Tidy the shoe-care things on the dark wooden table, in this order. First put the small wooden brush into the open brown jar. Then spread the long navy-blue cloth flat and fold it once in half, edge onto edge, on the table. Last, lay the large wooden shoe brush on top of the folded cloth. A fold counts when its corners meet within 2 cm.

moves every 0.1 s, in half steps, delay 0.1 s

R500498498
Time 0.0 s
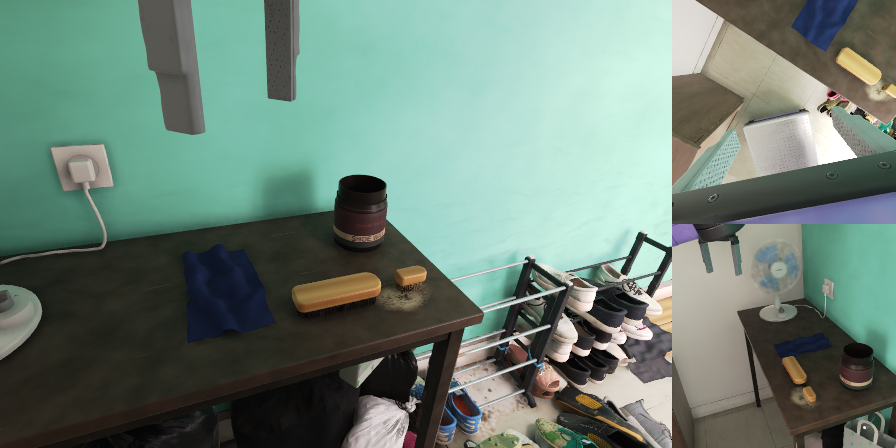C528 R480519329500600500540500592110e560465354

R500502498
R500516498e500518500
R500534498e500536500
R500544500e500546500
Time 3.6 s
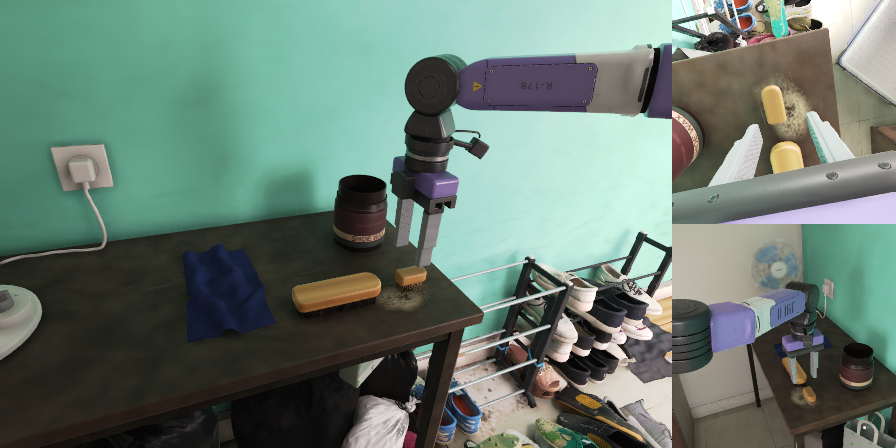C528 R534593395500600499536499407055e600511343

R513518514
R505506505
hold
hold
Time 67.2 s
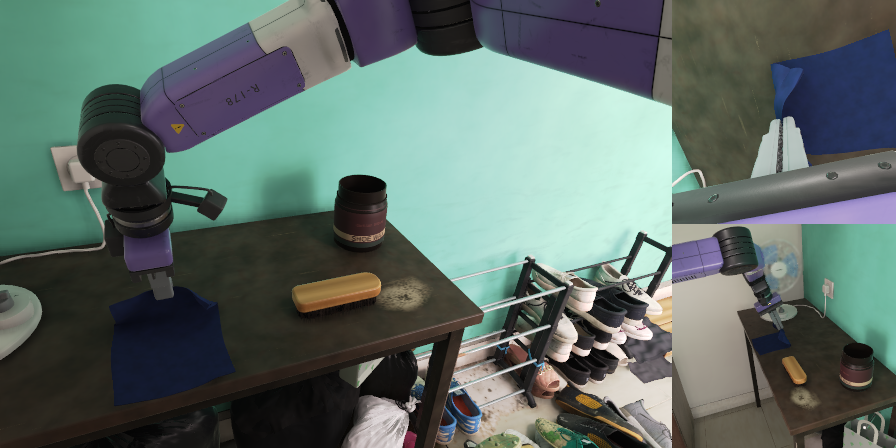C528 R439594368488594531534533412003e524493352

hold
hold
hold
hold
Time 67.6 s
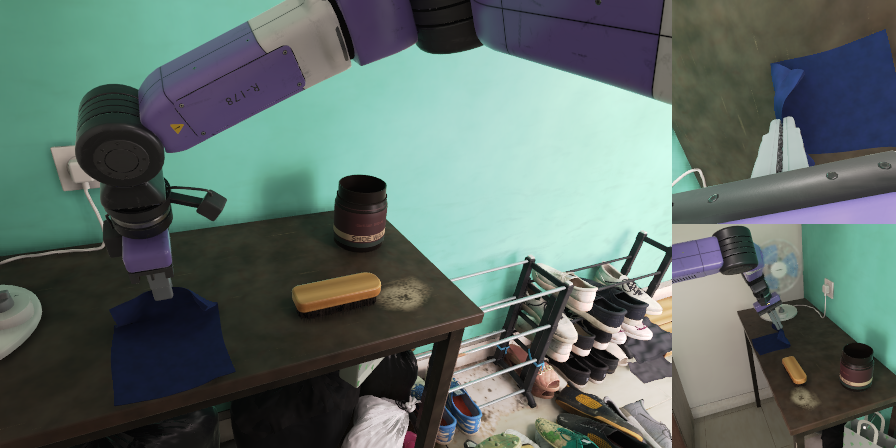C528 R439594368488594531534533412003e524493352

hold
R502498498
hold
hold
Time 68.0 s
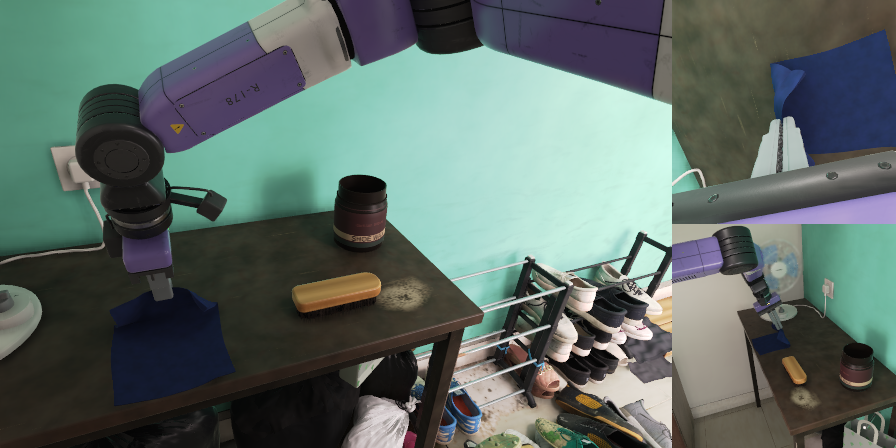C528 R439594368488594531534533412003e524493352

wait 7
R505500491504500502500
R509504479510498503500
R514510465513498506500
R521516454515498506500
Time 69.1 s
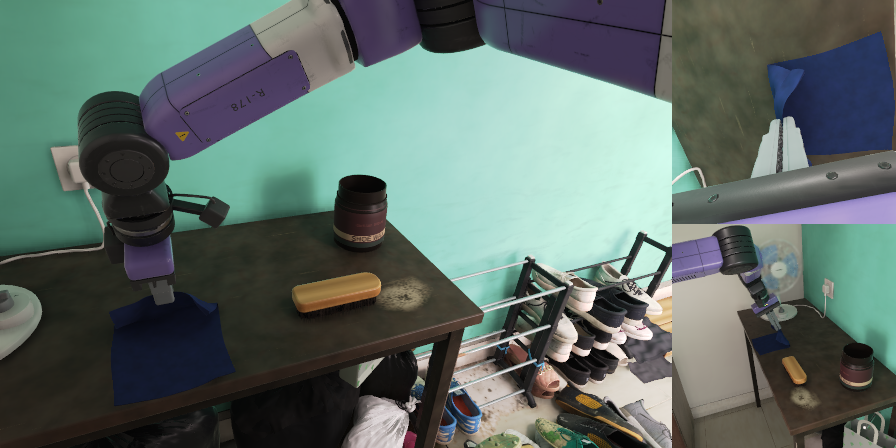C528 R440595365486593535534538414003e525492353

R524518452515498506500
R519520456515498506500
R514522463
R514526469504500500500
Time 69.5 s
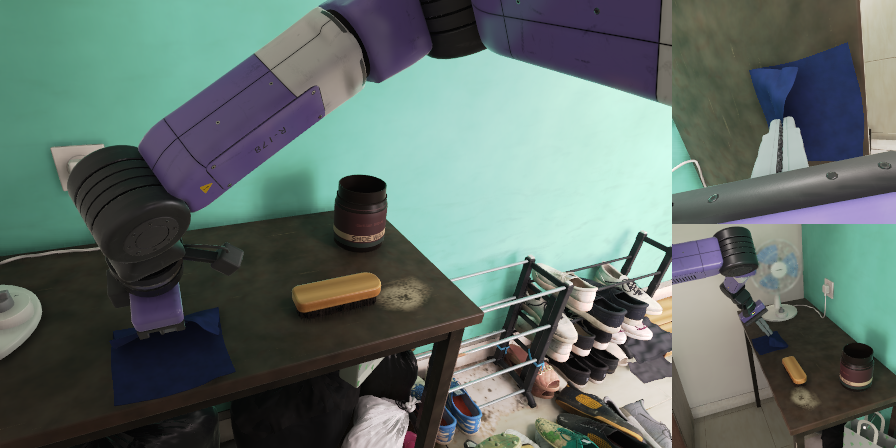C528 R445600355481587545533549419003e524495353

R511528473
R509526477
R508520483
R505512489500500500523
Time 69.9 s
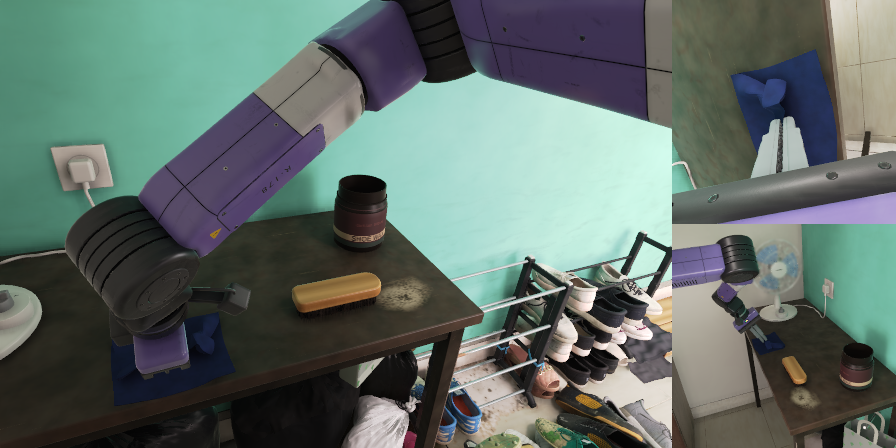C528 R447606350482587546533549420003e522500352

R503504494
hold
hold
hold
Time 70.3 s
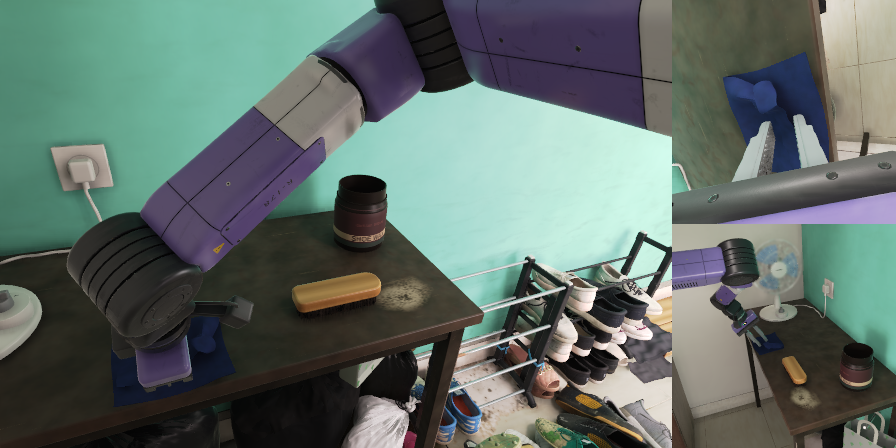C528 R448607349481587546533550420025e522501352

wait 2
R502490498496496498503
R500478500493490493509
R498464504489482487500
R498458504484470482509
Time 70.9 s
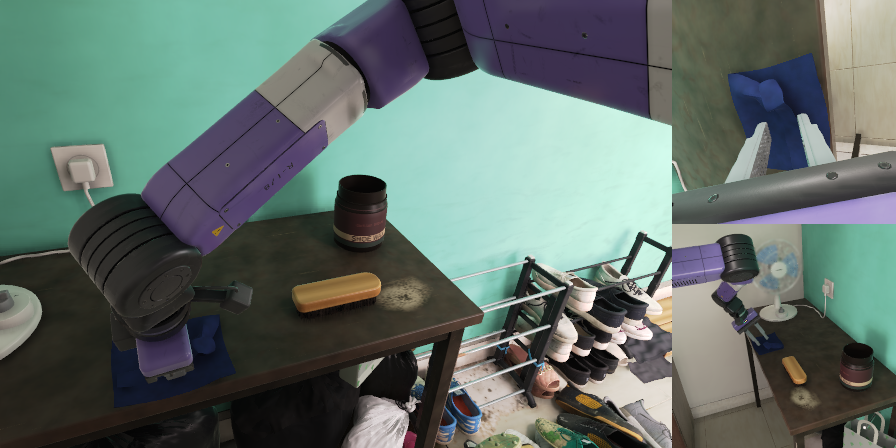C528 R447603349483590540542544421034e523495352

R495464507484456480500
R492476513488444481510
R492486517490436481500
R492494519490432483510
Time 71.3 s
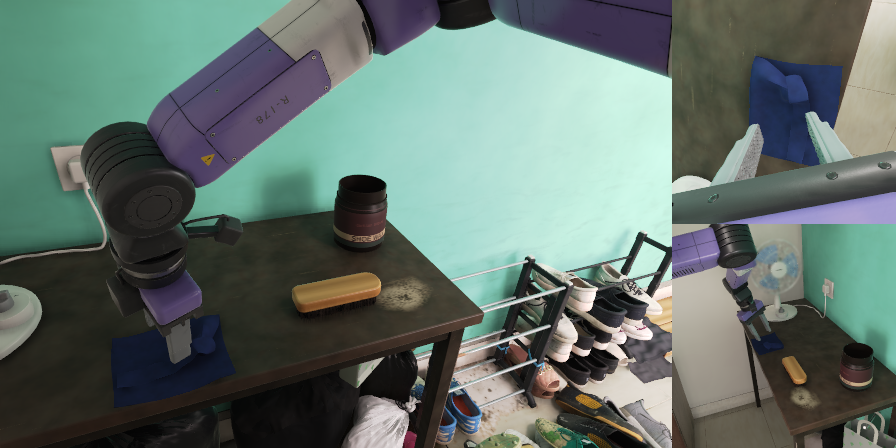C528 R446598352485596525576527442053e526486352

R490496519490430483500
R492496519490428481509
R492496519490428481500
R494496519490430483509
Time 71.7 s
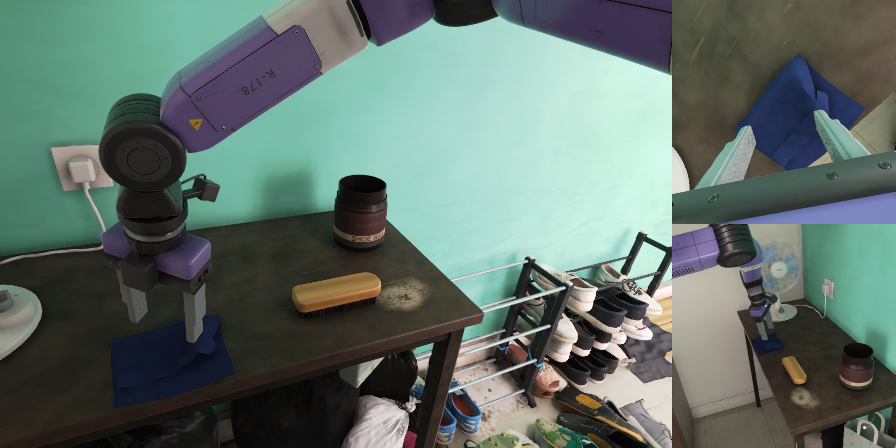C528 R444598356489599509599512489072e525488352

R496496520492434483500
R496496518492438483503
R497496512493454487500
R499496508497472494500
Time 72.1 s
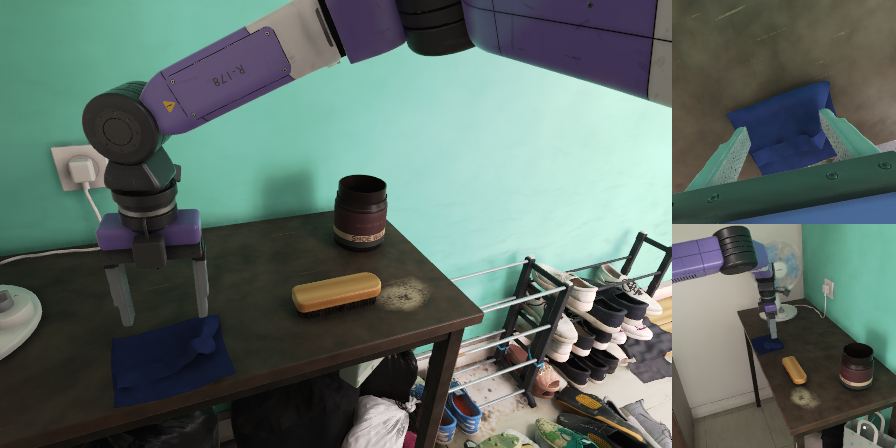C528 R443598360499600500595501532084e521494351

R500498504500486496500
R500498500
hold
hold
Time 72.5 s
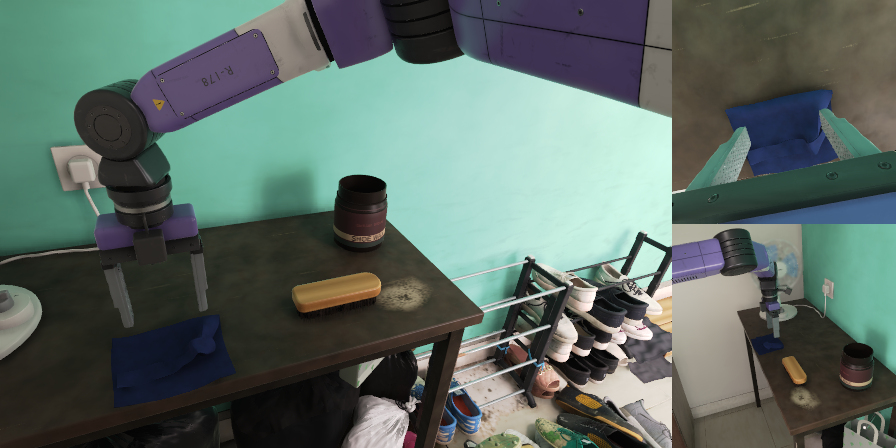C528 R442598361501600500593499538084e519495351

R496514502500498500496
R490530503500494500492
R488542503500494500500
R490546501500496502500
